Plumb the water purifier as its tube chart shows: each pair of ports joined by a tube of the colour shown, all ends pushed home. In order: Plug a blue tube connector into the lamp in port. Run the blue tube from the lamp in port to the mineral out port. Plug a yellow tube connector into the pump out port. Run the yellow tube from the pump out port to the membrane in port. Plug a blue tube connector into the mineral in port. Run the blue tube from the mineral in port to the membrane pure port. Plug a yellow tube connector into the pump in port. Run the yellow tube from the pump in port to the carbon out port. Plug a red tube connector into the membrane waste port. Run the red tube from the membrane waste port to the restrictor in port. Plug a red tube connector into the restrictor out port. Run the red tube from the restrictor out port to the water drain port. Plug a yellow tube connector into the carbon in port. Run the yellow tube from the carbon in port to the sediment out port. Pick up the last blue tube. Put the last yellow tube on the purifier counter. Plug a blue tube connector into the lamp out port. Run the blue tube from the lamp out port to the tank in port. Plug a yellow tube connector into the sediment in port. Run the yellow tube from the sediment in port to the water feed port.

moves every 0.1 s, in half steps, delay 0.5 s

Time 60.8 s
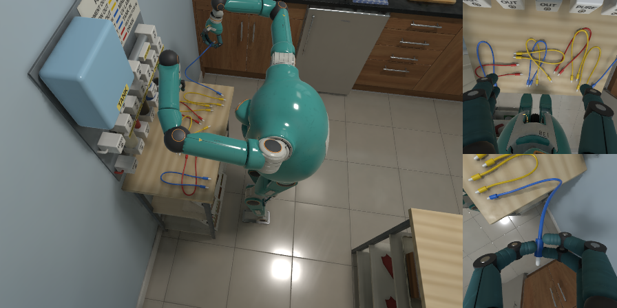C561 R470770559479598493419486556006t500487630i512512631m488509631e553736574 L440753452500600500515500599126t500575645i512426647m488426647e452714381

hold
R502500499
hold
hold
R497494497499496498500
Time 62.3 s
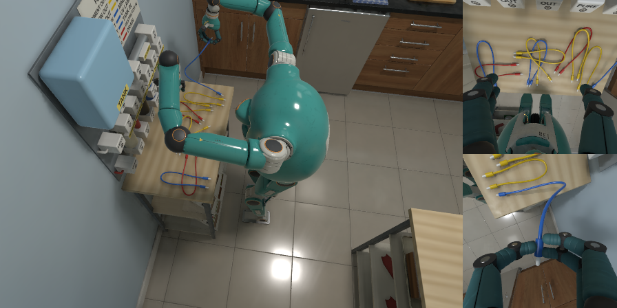C561 R467760556485599492409489539006t500487630i512512631m488509631e544730573 L440753452500600500515500599126t500575645i512426647m488426647e452714381

R483468483505472496500e457486487
R483470483503474497500e460484489
R483466483504474499500e468478488
R485480482505472496500e470482487
R485472482504472501500e481470488
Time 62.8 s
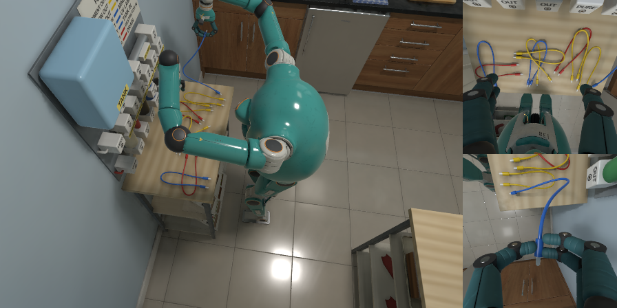C561 R463747552490599493401491513006t500487630i512512631m488509631e532725571 L440752452500600500515500599126t500575645i512426647m488426647e452713381

R483486483504472499500e481476488
R481486483504472499500e479480488
R483478483503474501500e483474487
R483488483504474499500e481480488
R483482483504472501500e482478485
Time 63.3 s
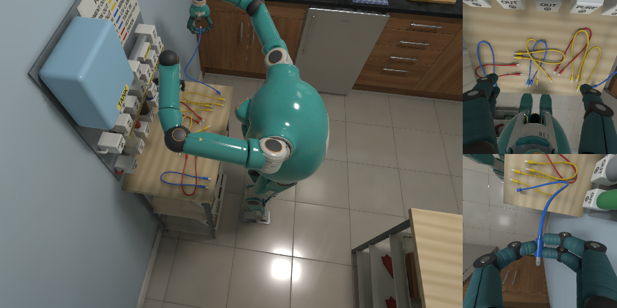C561 R458740547494600495401494487006t500487630i512512631m488509631e524719568 L440752452499600500515500599126t500575645i512426647m488426647e452713381

R483488481504472499500e478484486
R483482481503472501500
R483492481504472499500e478488486
R483478481503472503500e488474483
R483484483503474501500e488476483
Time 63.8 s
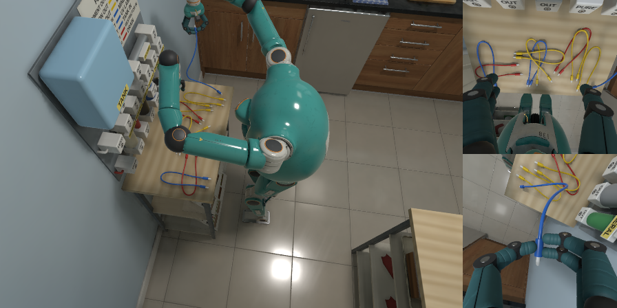C561 R453736542497600497408496461006t500487630i512512631m488509631e517714564 L440753452500600500515500599126t500575645i512426647m488426647e452714381

R483490483503474501500e486480484
R481496481504472501500e485484486
R481488481503472503500e488478485
R481490481503472501500e486480484
R483482481503472501500e490474482
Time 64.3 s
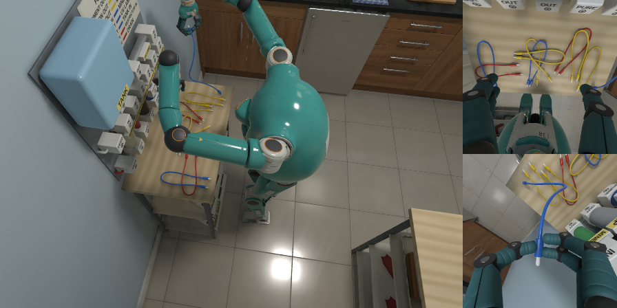C561 R449731537496600499422497438006t500487630i512512631m488509631e513708560 L440752452499600500515500599126t500575645i512426647m488426647e453713381

R483494481503472501500e486482484
R480490479503472503500e490480484
R483488481503474503500e491476482
R483496481502474499500e487484481
R480490479501472502500
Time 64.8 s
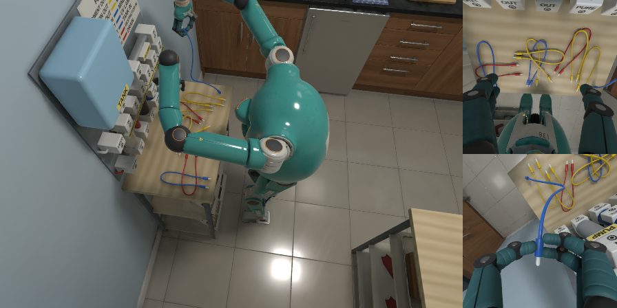C561 R443729532496600501441499419006t500487630i512512631m488509631e509702555 L440753452500600500515500599126t500575645i512426647m488426647e452714381

R479498482501472502500
R481496481501472502500t500513490m500491496
R480494479501472502500
R480496479501472502500
R483498481501476502500
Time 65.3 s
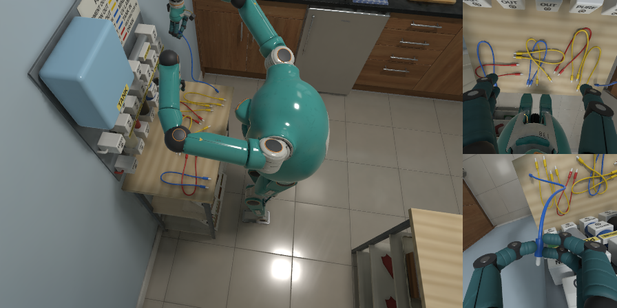C561 R438726526494600502464500407006t500487630i512512631m488509631e505698551 L440752452500600500515500599126t500575645i512426647m488426647e452713381

R484498484501478502500
R488498489501484502500e492494490
R493500492500490500500
R496500495500494500500
hold
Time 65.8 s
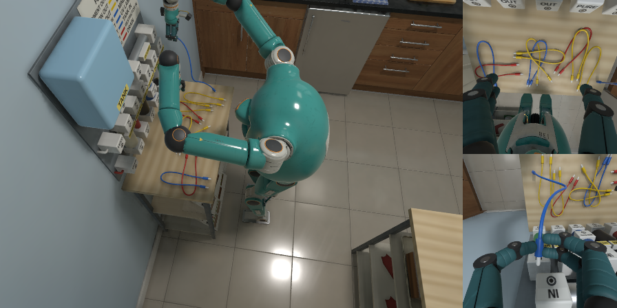C561 R432725521492600501490500401006t500487630i512512631m488509631e500698547 L440752452500600500515500599126t500575645i512426647m488426647e452714381

hold
hold
hold
hold
hold
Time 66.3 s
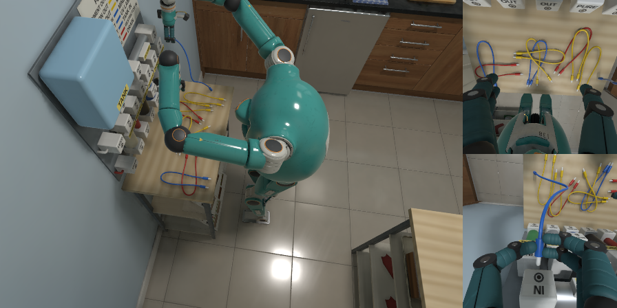C561 R430725519491600500499500400006t500487630i512512631m488509631e499697545 L440752452500600500515500599126t500575645i512426647m488426647e452714381

hold
hold
hold
hold
hold
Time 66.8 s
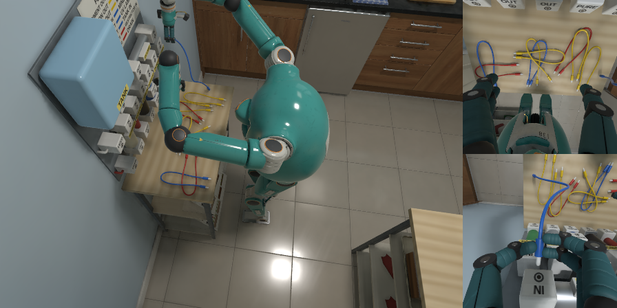C561 R430725519491600500499500400006t500487630i512512631m488509631e499697545 L440752452500600500515500599126t500575645i512426647m488426647e452714381

hold
hold
hold
R498500501
R494500500499500498500
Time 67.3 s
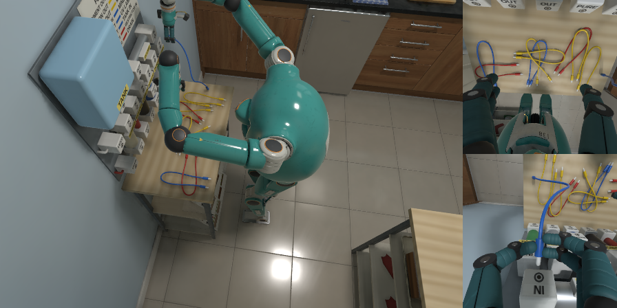C561 R430725519491600500499500400006t500487630i512512631m488509631e499697545 L440752452500600500515500599126t500575645i512426647m488426647e452714381

R487502500501502496500
R485504499501502496500
R482504498501500496500
R480504498500502494500e483492476
R478504499500502494500
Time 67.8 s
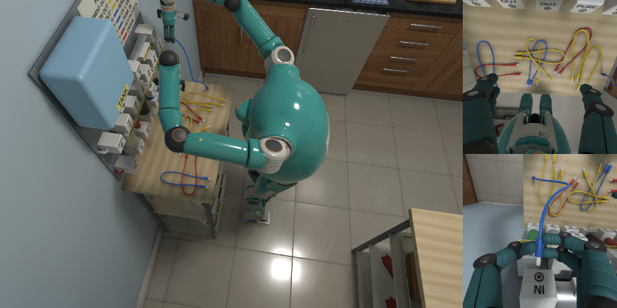C561 R430725519492600500499500400006t500487630i512512631m488509631e498697545 L440752452500600500515500599126t500575645i512426647m488426647e452714381

R479504501501502496500e484494474
R483500500
R487502498499502498500
R489510500501500496500
R490500501501500497500
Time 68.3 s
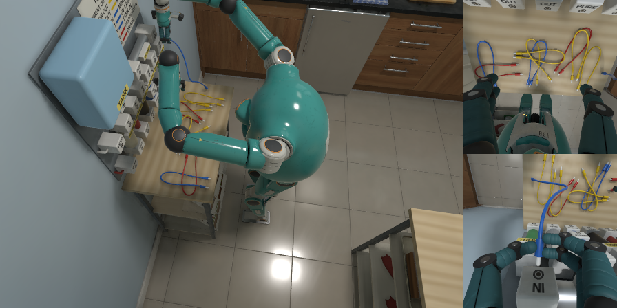C561 R425727519497600500497500400006t500487630i512512631m488509631e493697539 L440753452500600500515500599126t500575645i512426647m488426647e451715381

hold
hold
R502500499500500500500
hold
hold
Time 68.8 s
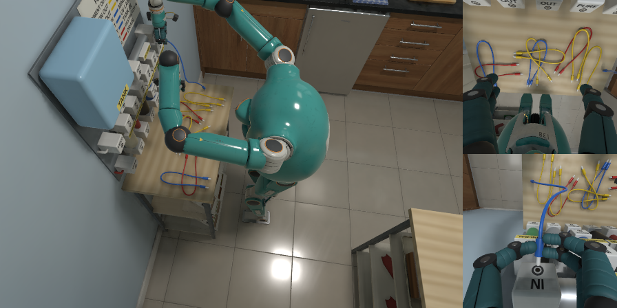C561 R421727519500600500496500400006t500487630i512512631m488509631e489696534 L440753452500600500515500599126t500575645i512426647m488426647e452714381

hold
hold
hold
hold
R498500501497500499500
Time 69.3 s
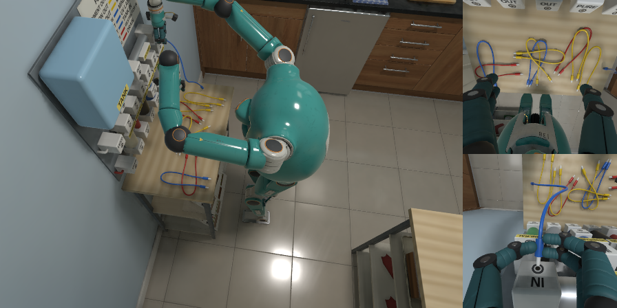C561 R421727519500600500496500400006t500487630i512512631m488509631e489696533 L440753452500600500515500599126t500575645i512426647m488426647e452714381

hold
R496500501
hold
R498500501
R498500501
R496500501
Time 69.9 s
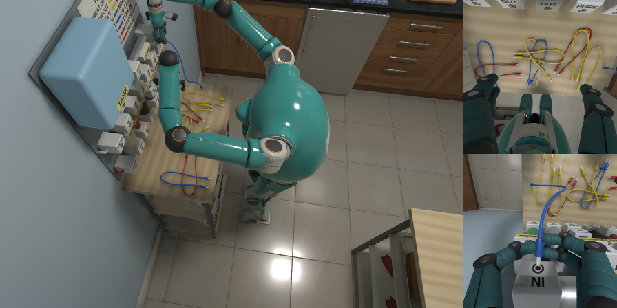C561 R421727519500600499496499400006t500487630i512512631m488509631e489697533 L440753452500600500515500599126t500575645i512426647m488426647e452714381

R496500501
R496500499
hold
R498500501
R496500501
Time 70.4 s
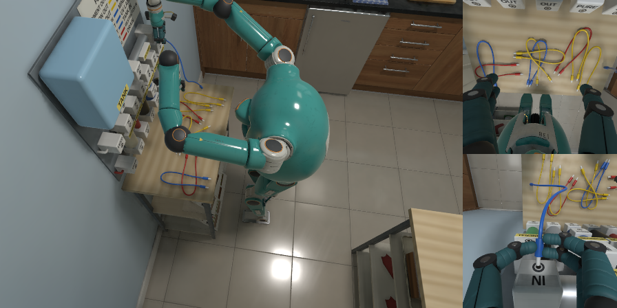C561 R420727520500600499496499400006t500487630i512512631m488509631e488697532 L440752452500600500515500599126t500575645i512426647m488426647e452714381

hold
R498500501
R498500501
R496500499
R496500499
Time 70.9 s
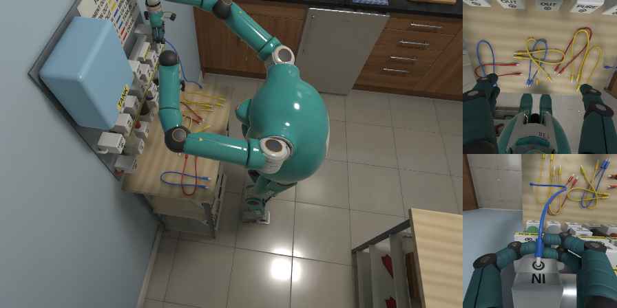C561 R419727520500600499496499400006t500487630i512512631m488509631e487697531 L440752452500600500515500599126t500575645i512426647m488426647e452714381

R500500500
hold
hold
hold
hold
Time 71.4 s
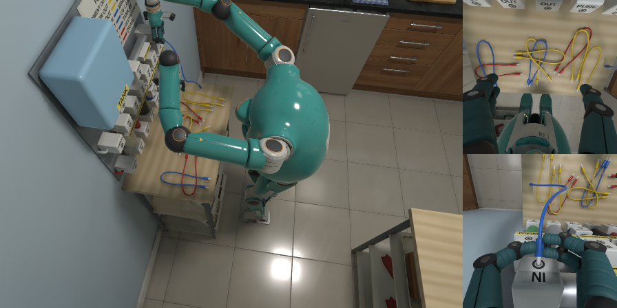C561 R419727520500600499496499400006t500488629i512512631m488509631e487697530 L440752452500600500515500599126t500575645i512426647m488426647e452714381

hold
hold
hold
hold
hold
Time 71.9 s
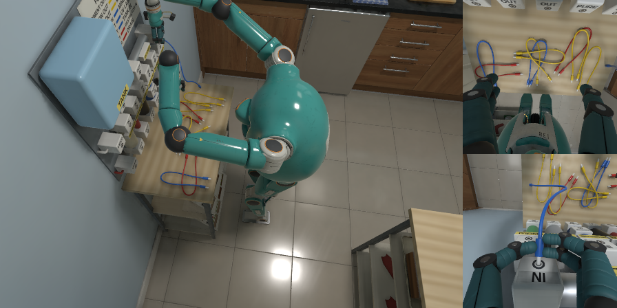C561 R419727520500600499496499400006t500488629i512512631m488509632e487697531 L440752452500600500515500599126t500575645i512426647m488426647e452714381

R498498501t500511492i500492496m500492497
Ri500493496
R498498501t500510493
R498498501i500497498m500491495
Rt500508494i500499499
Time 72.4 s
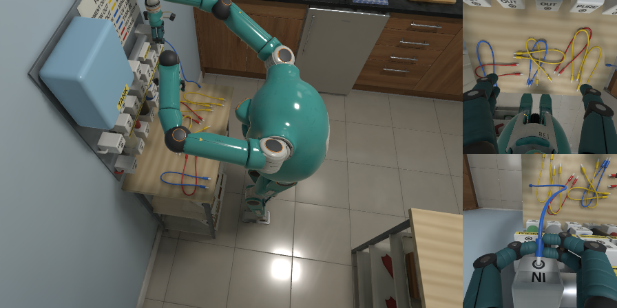C561 R419727520500600499496499400006t500488629i512511631m488509632e487697531 L440752452500600500515500599126t500575645i512426647m488426647e452714381

R500496500
R498496501t500507495
hold
R498498501
hold
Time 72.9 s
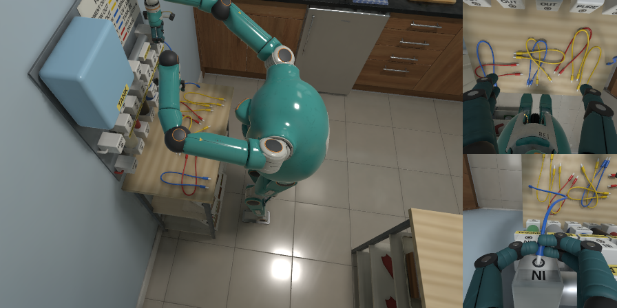C561 R418727520500600499496499400002t500489629i512505628m488511633e487697530 L440753452500600500515500599126t500575645i512426647m488426647e452714381

R498496501
hold
Ri500499500m500488493
R498498501
hold
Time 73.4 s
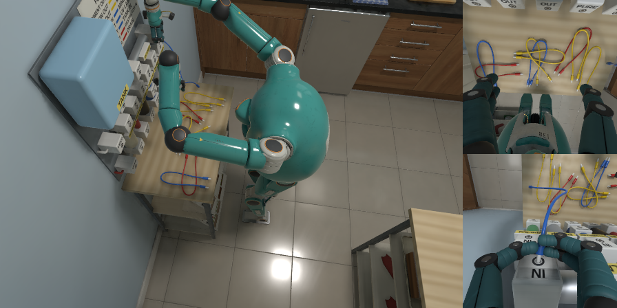C561 R418726520500600499496499400002t500489629i512505627m488511633e486697529 L440752452500600500515500599126t500575645i512426647m488426647e452714381

R498498501
hold
R496496501
hold
R498496501t500508495i500500501m500487492
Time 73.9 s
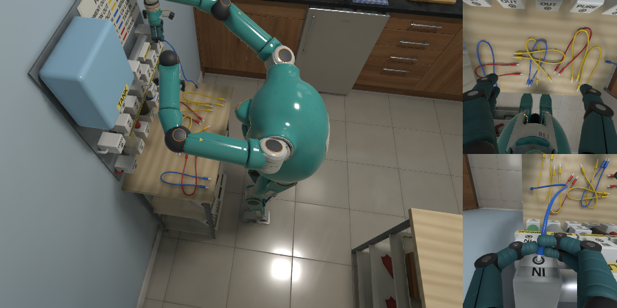C561 R418726520501600499496499400002t500489629i512504627m488511633e486696529 L440752452500600500515500599126t500575645i512426647m488426647e452714381

hold
hold
hold
hold
Ri500501502m500486491
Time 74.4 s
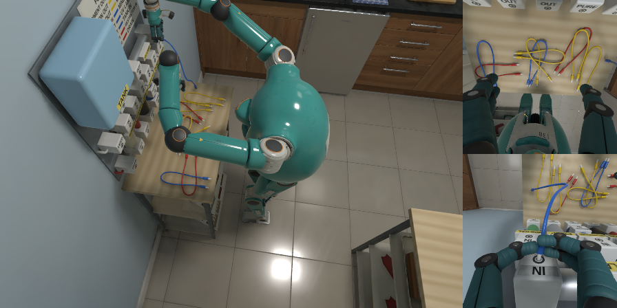C561 R418725520501600499496499400002t500489629i512504627m488512633e486696528 L440752452500600500515500599126t500575645i512426647m488426647e452714381

hold
hold
hold
hold
hold
